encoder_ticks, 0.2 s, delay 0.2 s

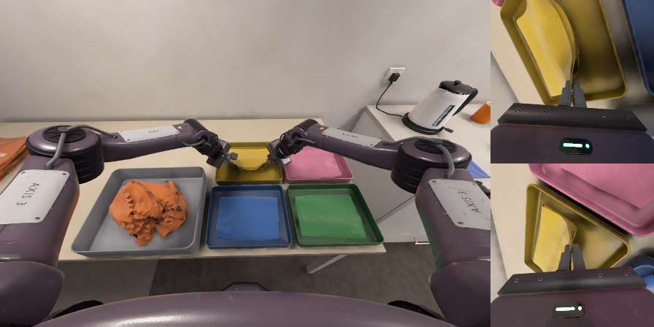R joints 79 28 -103 67 -42 -4 6, 664 -114 76, 37 25 -89, -76 -47 -45, 4. L joints 84 24 -112 69 -39 -4 17, 659 85 80, 38 -24 -89, -78 44 -45, 4. Torso joints 788. Base. Head 0 50. Camera 135 0 694, 64 0 -77, 0 -100 0
2950,2363,872,2805,1565,2002,2117,4,3007,2316,776,2831,1601,2006,2243,4,788,0,0,2048,2049,2618

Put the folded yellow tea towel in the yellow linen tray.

2956,2338,861,2774,1523,2037,2097,3,3010,2288,765,2798,1559,2049,2222,2,788,0,0,2048,2048,2618
